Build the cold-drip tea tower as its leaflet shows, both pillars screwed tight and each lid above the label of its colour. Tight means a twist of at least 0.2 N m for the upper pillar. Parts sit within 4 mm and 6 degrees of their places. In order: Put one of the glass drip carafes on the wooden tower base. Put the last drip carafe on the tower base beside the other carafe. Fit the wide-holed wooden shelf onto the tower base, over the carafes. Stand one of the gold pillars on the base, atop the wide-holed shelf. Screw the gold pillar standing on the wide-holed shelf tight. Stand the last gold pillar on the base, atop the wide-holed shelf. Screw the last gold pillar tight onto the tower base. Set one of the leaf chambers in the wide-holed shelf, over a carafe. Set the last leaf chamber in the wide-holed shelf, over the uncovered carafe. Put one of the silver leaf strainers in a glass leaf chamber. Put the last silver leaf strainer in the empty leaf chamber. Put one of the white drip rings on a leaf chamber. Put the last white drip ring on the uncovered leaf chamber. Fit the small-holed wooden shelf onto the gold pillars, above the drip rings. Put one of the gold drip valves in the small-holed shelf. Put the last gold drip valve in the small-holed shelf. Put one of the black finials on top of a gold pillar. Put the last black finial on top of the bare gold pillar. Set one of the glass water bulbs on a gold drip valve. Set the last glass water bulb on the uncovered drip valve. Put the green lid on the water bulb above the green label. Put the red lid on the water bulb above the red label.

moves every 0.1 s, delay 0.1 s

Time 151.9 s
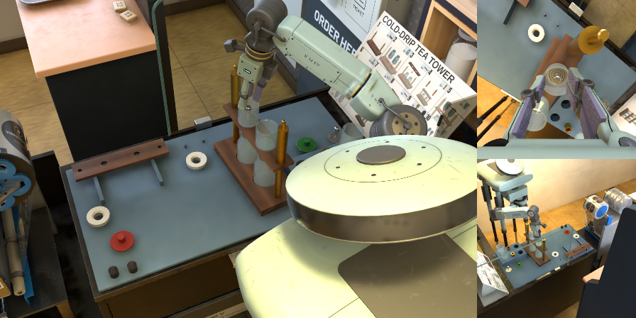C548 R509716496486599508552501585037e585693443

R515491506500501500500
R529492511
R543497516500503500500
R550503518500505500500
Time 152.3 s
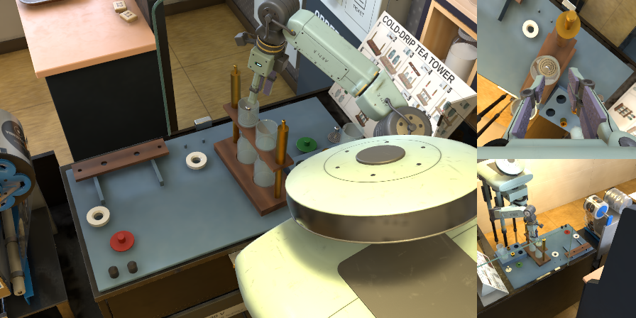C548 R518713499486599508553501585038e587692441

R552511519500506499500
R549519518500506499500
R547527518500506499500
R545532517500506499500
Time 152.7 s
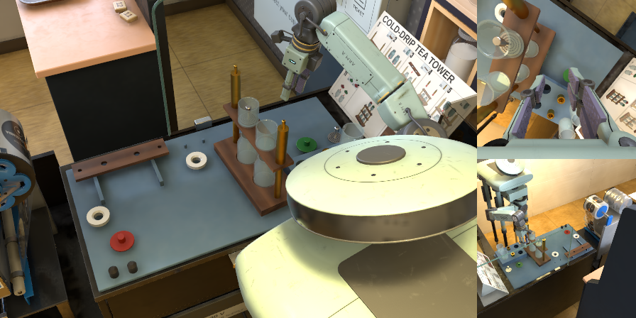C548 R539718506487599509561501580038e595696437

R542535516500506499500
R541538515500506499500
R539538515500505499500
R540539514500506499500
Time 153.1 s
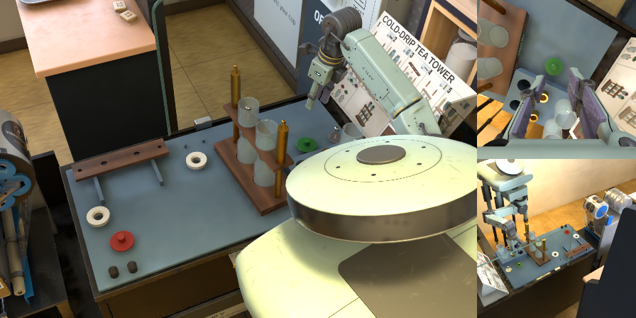C548 R556733513488599510567501574038e602704433

R538540514500506499500
R534541512500505499500
R525537510
R516530506
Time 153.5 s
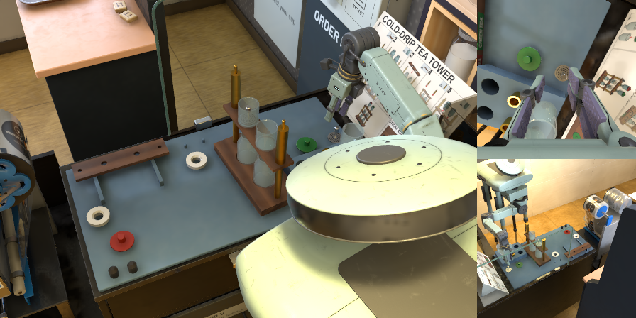C548 R571750518490599510572500569038e607713431

R506518502
R501507500
R500501500500501500500
hold
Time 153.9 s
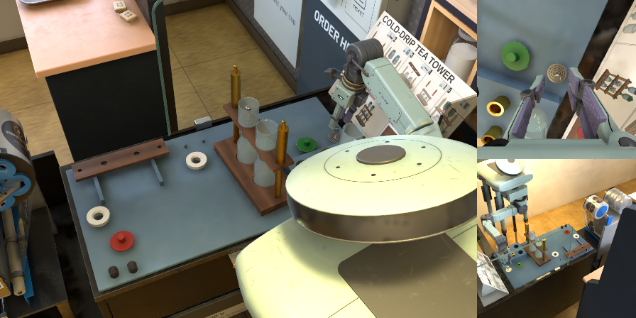C548 R574757519490599510572500569038e608717430

hold
R499505500
R499510501
R499514501
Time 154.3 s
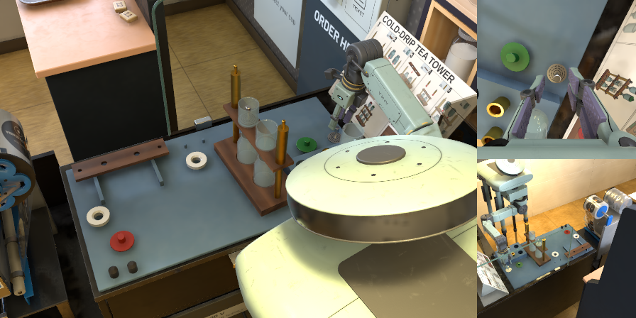C548 R574758519490599510573500569038e608718430

R500514500
R500509500
R500503500
hold
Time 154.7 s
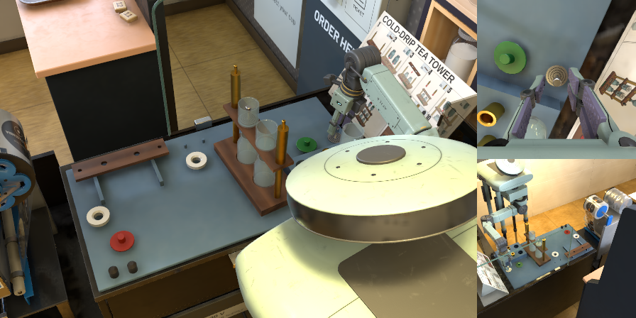C548 R574762519490599510573500569038e609720430

R500500500
R500500500500500500470
hold
R500500500
hold
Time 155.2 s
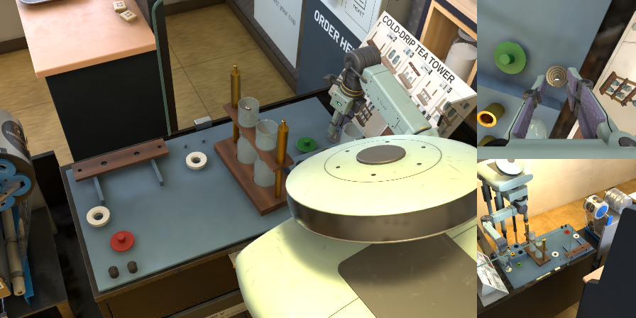C548 R574762519490599510573500569030e609720430

hold
hold
hold
hold
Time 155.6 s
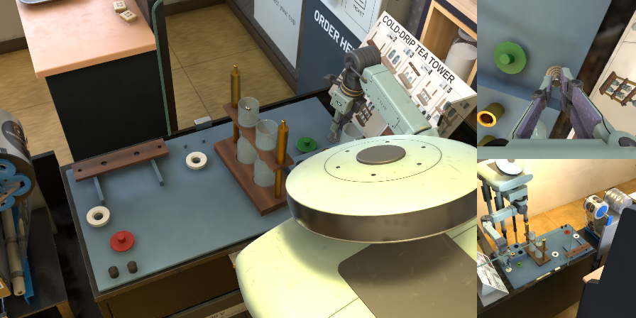C548 R574762519490599510573500569013e609720430

R500498500500500500495
R500491500
R498481500
R493465499
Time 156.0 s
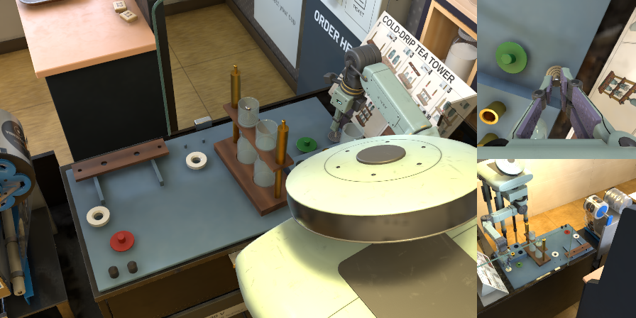C548 R574760519490599510573500569012e609720430

R486454498
R475449496
R467453495
R460457494
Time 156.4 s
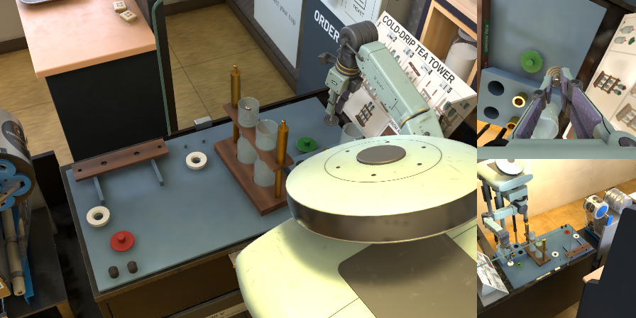C548 R566742518490599510573500569012e605710432

R456460494
R454464493
R453464493
R453464491
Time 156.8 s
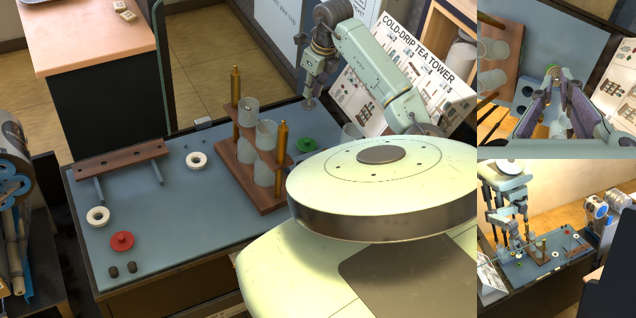C548 R548725516491599510573500569012e597700437

R454465489
R456466482
R460467474
R469471463
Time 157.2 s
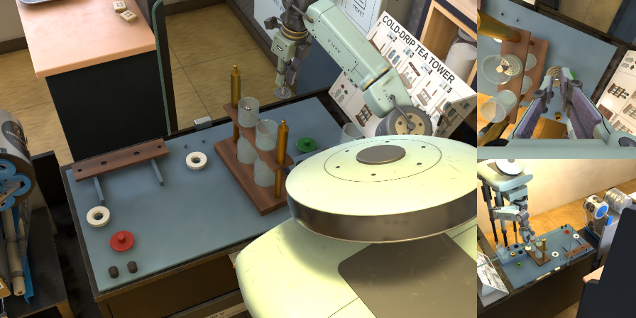C548 R530711510491599510573500569012e587691441

R478476454e503489491
R487482447e511499491
R494488444e516505491
R498496448e517505489
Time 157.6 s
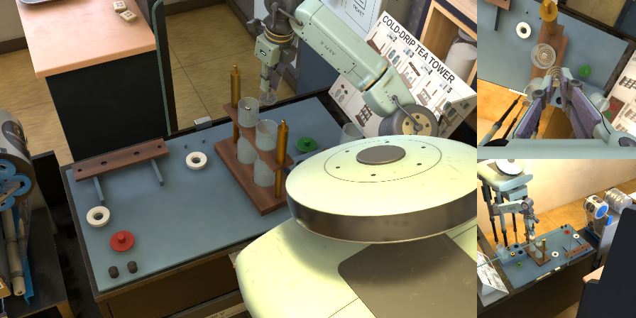C548 R521702491491599511573499569012e587686437

R499503457
R499510473
R500513489
R501510498
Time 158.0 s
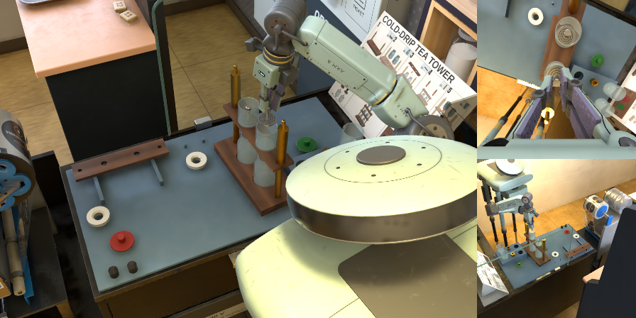C548 R520703476491599511573499569012e594688433

R501505500
hold
R500500500
hold
R500502500
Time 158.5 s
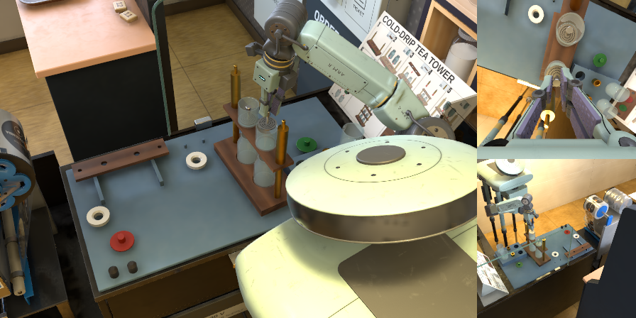C548 R520705476490599510573500569012e595690433

R501504500
R501505500
R500505500
R500506500
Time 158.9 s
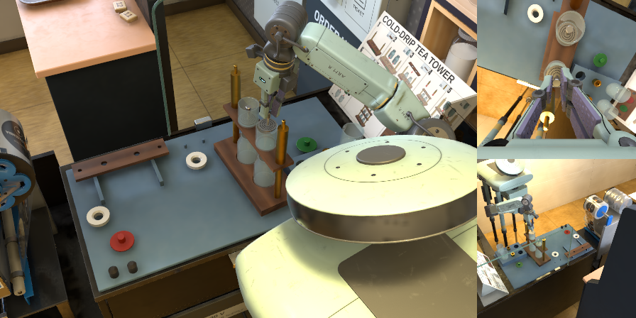C548 R520707475490599510573500569012e595690433

R500506500
R500506500
R500506500
R500506500
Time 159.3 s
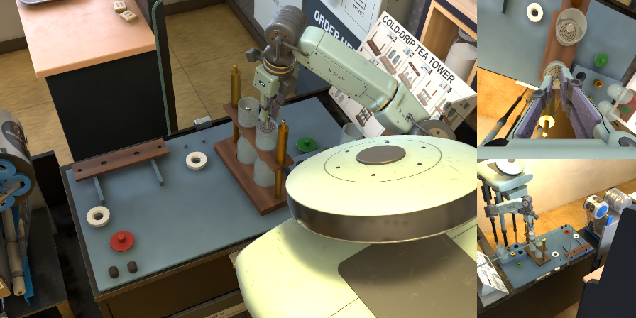C548 R520709475490599510573500569012e596692433

R500505500
R500505500
R500505500
R500506500
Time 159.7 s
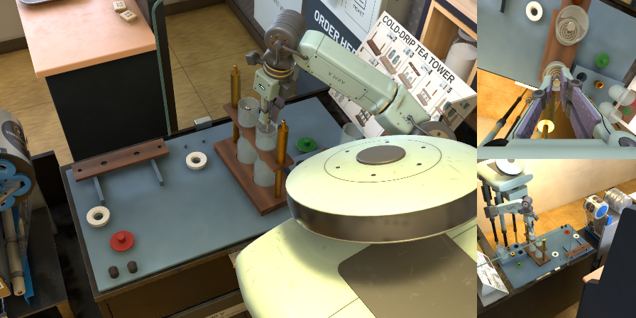C548 R520712476490599510573500569012e597693433

R500506500
R500506500
R500505500
R500505500
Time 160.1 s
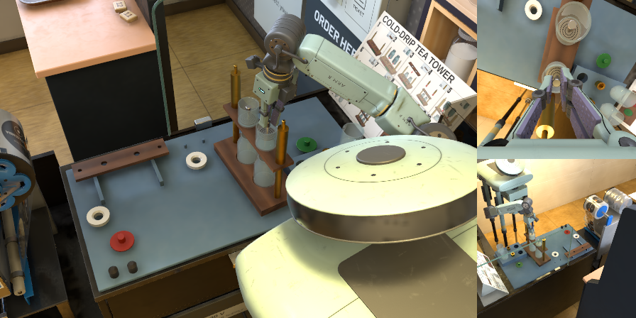C548 R520714475490599510573500569012e598694433

R500505500
hold
R500501500
hold
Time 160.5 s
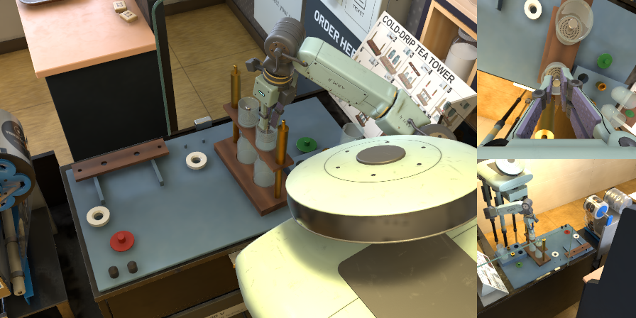C548 R520716475490599510573500569012e598695433

hold
R500500500500500499540
R500500500500500499540
R500500500500500500540
R500500500500500500540
R500500500500500500540
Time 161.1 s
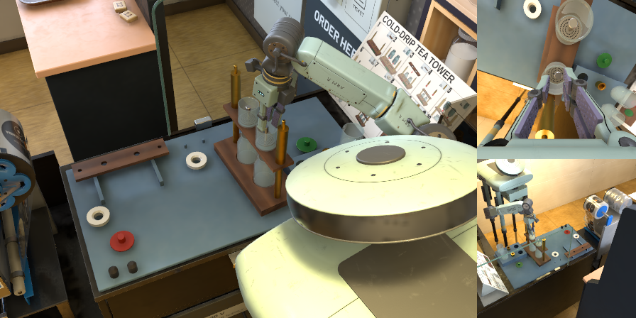C548 R520716475491599510573500569026e598695433

R500500500500500500540
R500500500500500500539
hold
hold
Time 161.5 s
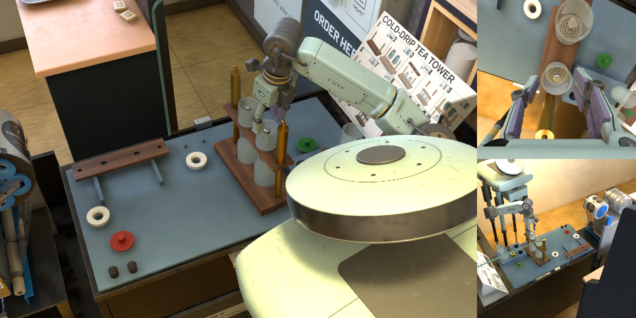C548 R520716475491599510573500569061e598695433

hold
hold
hold
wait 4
R502498497
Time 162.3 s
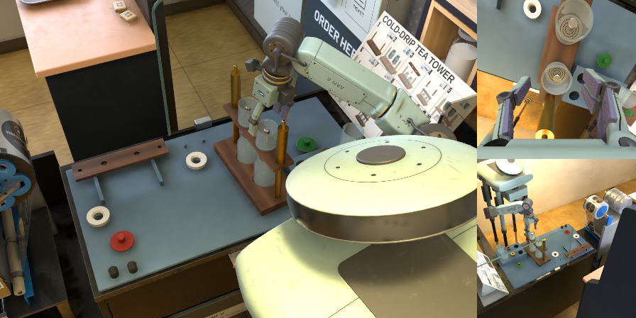C548 R520716475491599510573500569082e598695433

R506494494
R506484493500503501500
R502473496501507502500
R491467502503514502500e488484503
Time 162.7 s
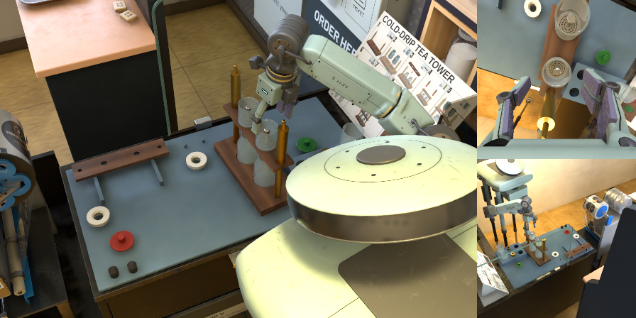C548 R522711473490599510575500566082e599694431

R479467509505521503500e478485513
R468469515507528504500e469485519
R463472517508532504500e464482518
R461480517509533503500e461481516
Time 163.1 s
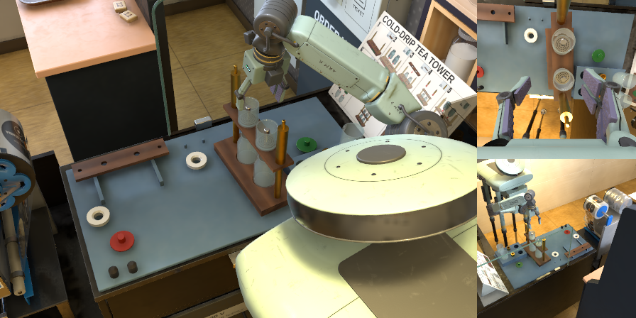C548 R513698478491597521592500539082e591687435

R459491518509533502500e461478511
R459505519510534501500
R465520517510533500500e466482505
R471533514510533499500e467493511
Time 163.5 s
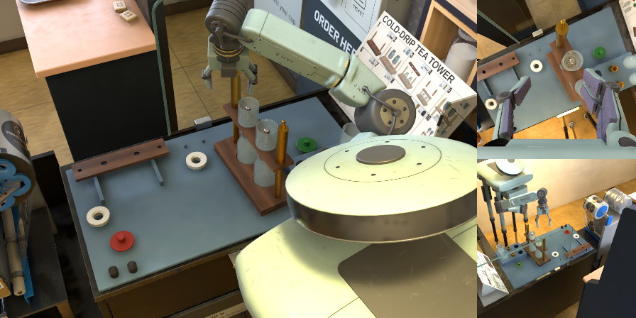C548 R496696485504594535600499491082e574678440

R477540511510533498500e467502516
R480544509510534497500e462505517
R482544508509533496500e459506516
R483545508508533495500
